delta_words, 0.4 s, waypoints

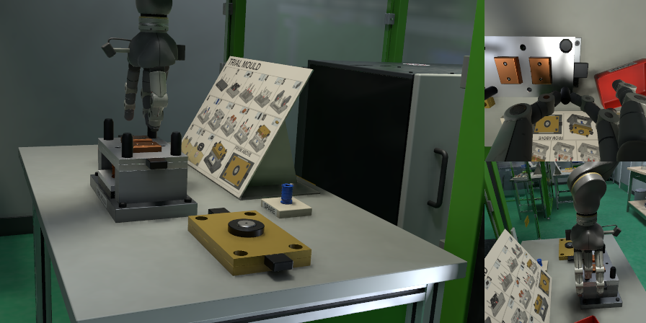R -176 192 1205, 0 100 0, -36 0 93, 13, tips 0 -19 175, 30 94 177, 0 17 178, -30 94 176. Camera 340, 1 22 98, 100 -5 0

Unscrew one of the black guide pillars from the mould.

R right 1 up 1 away 1 ccw 46 close 13t500529485i500500500m500455473r500500500
